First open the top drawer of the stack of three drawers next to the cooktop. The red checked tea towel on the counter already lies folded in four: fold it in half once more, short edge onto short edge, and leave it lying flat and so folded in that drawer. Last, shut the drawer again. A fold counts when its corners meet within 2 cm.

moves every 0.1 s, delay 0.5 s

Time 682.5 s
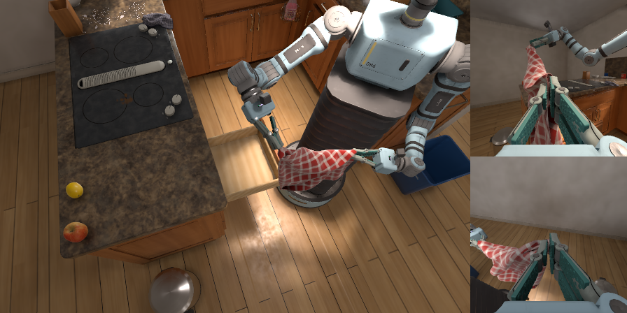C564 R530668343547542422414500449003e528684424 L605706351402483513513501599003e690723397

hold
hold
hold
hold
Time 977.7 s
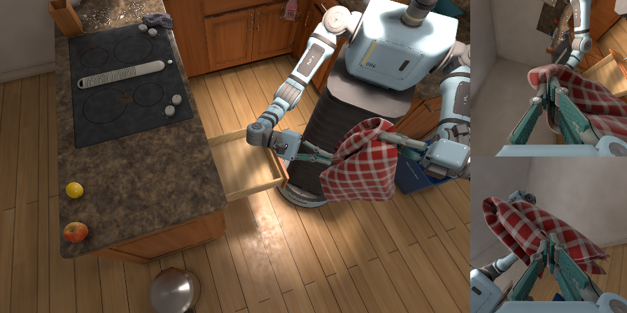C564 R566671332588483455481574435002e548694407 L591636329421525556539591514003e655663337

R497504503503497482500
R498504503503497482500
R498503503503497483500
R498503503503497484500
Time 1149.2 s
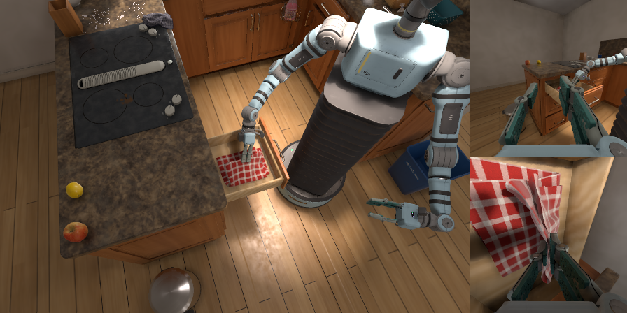C564 R512789388493579439525442422003e551722467 L626732309403500523523500597039e688713353

hold
R499503505
R497506509502499500500
R496508510
R496508510503499499500
R496508510503499499500
R496508509503499500500
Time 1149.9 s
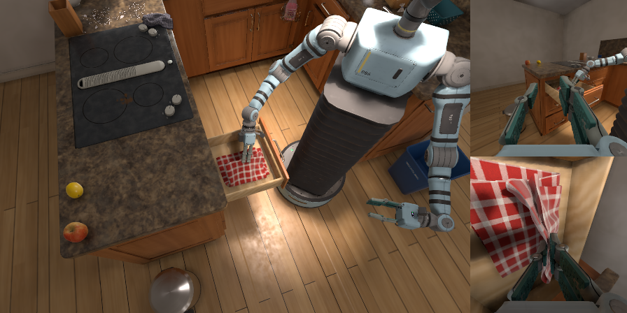C564 R512789388493579439525442422003e551722467 L626732309403500523523500597039e688713353

R496508510503500500500
R496508510503500500500
R497508509504499500500
R497508508504499500500
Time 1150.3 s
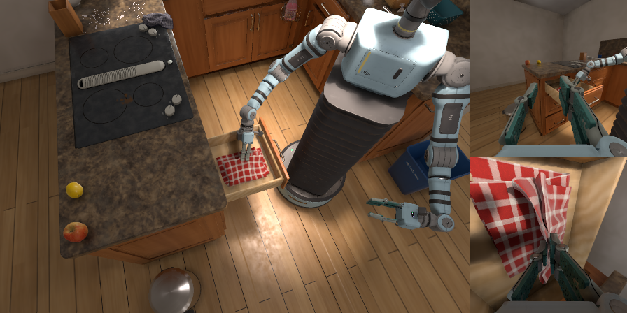C564 R511793393495581442525445421003e550722468 L626732309403500523523500597039e688713353

R497508508504500500500
R497507508505500500500
R497507508505499500500
R497507508505499500500
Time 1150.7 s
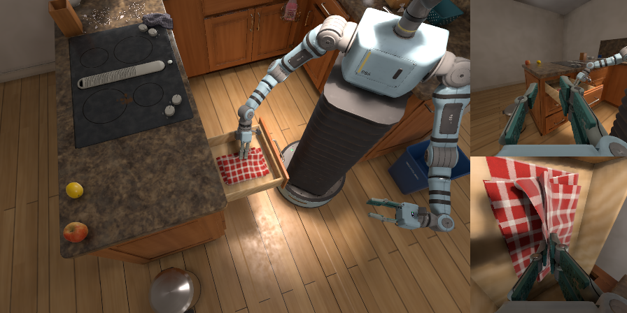C564 R509796397495583445526448419003e549721467 L626732309403500523523500597039e688713353

R497507508504500500500
R498507508504500500500
R499504505
hold
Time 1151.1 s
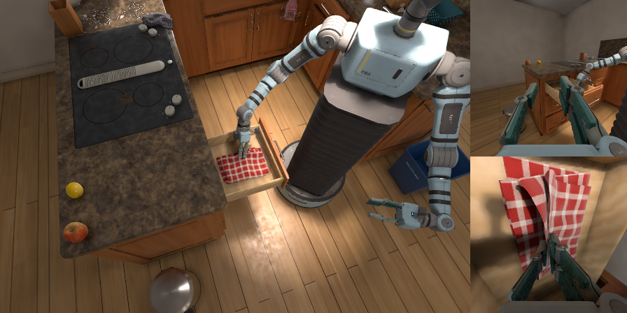C564 R507800400496587451527454415003e548721465 L626732309403500523523500597039e688713353

R500500500501500500500
hold
hold
hold
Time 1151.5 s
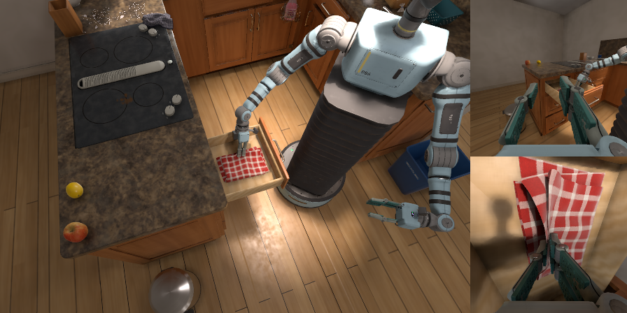C564 R506803403497589455527458413003e548721463 L626732309403500523523500597039e688713353

hold
hold
R499500501
hold
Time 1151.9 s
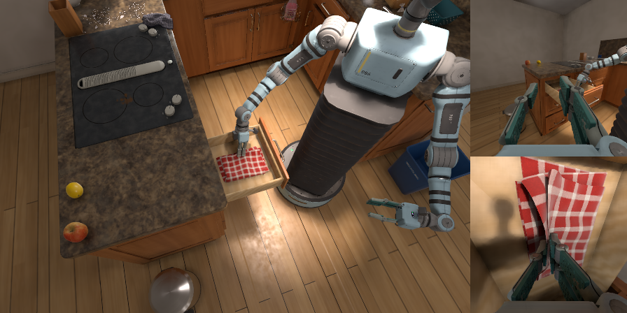C564 R506803403497590456527459413003e548721463 L626732309403500523523500597039e688713353

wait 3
R499502500
R498504501501500501500
R497504501502500501500
R496504501502500501500
R496504502
R497504502502500501500
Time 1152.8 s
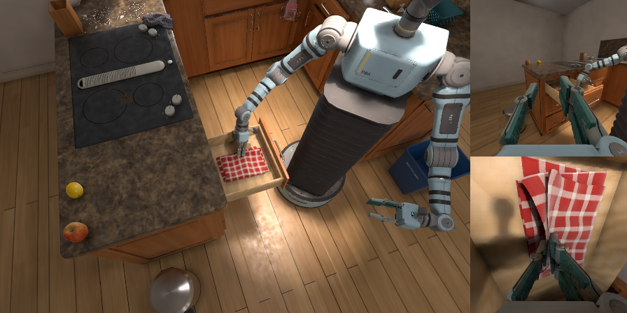C564 R506803403497590456527459413003e548721463 L626732309403500523523500597039e688713353

hold
hold
R500500500500500500500
hold
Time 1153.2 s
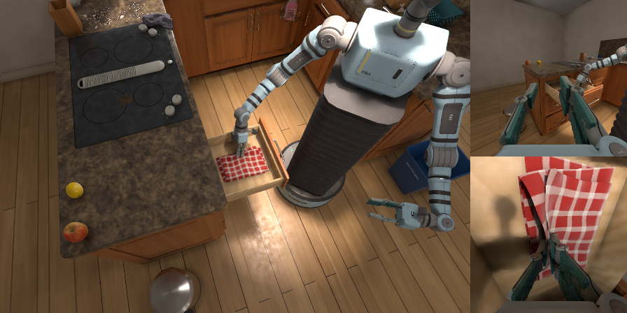C564 R505805404496591458528461412003e547721460 L626732309403500523523500597039e688713353

hold
hold
R500496500499500500500
R501492499498500499500
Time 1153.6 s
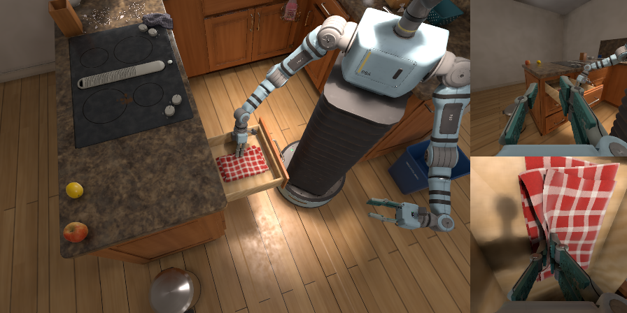C564 R504805404495591459528462412004e547722459 L626732309403500523523500597039e688713353

R502490498497500499500
R503490498497500499500
R503490499497500499500
R504491500497500498500
R504497501
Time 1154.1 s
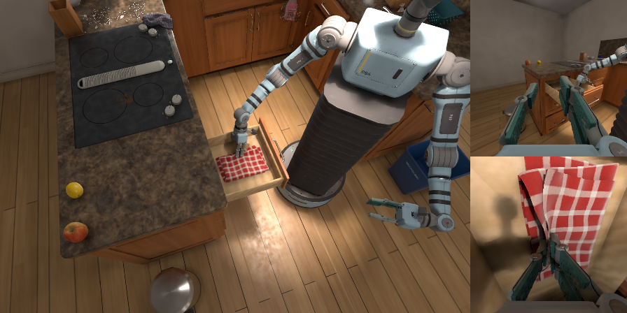C564 R504805404495591459528461412003e547721460 L626732309403500523523500597039e688713353

R504502504500499499500
R503505504502499499500
R502506504
R500506502502500500500
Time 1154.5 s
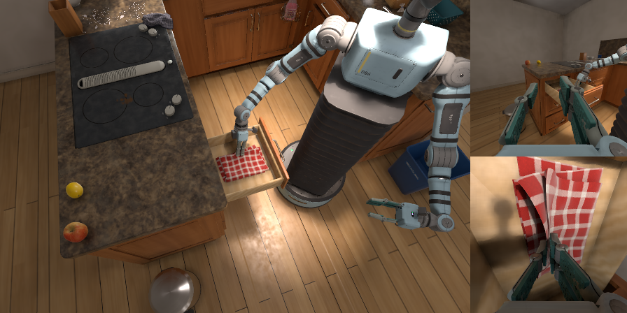C564 R505800404496589455527458413003e547721464 L626732309403500523523500597039e688713353

R500506501502500500500
R500506501503499500500
R500506502
R499506502502500500500
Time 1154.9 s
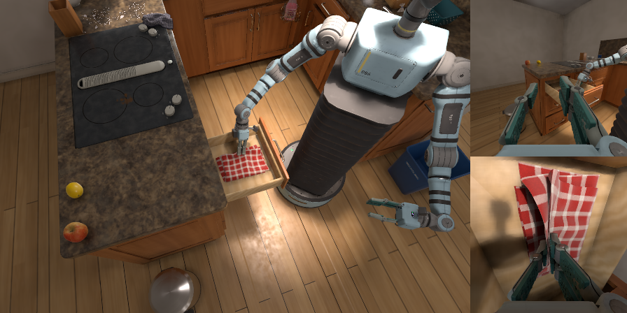C564 R507801405498589455527457414003e547720466 L626732309403500523523500597039e688713353

R500506502502500500500
hold
hold
R500501500
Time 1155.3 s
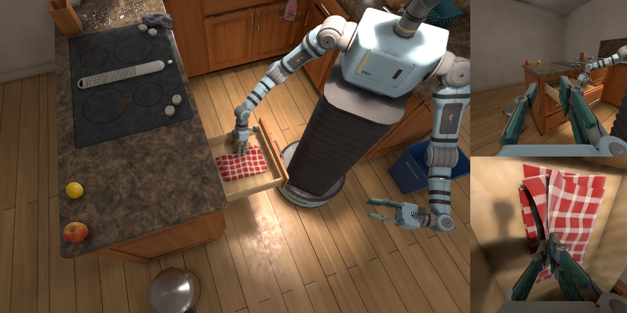C564 R507804405499591458528460413003e547721462 L626732309403500523523500597039e688713353

hold
hold
hold
R500495498499500500500
